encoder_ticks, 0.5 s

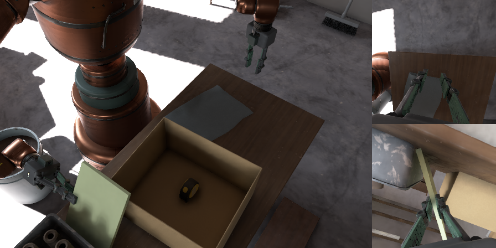R joints 37 81 -116 87 -76 -88 -39, 453 -545 112, 100 1 0, -1 81 -58, 12. L joints 65 57 -64 103 77 -85 -44, 621 245 155, 0 0 -100, 98 -21 0, 40. Torso joints 321. Camera 979 -691 1052, -35 48 -80, 80 60 1
2467,2965,724,3036,1187,1045,1602,12,2793,2696,1315,3219,2928,1082,1550,40,321

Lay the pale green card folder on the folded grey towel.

2514,3092,736,3213,1153,1086,1530,1,2792,2696,1315,3219,2928,1083,1550,40,322
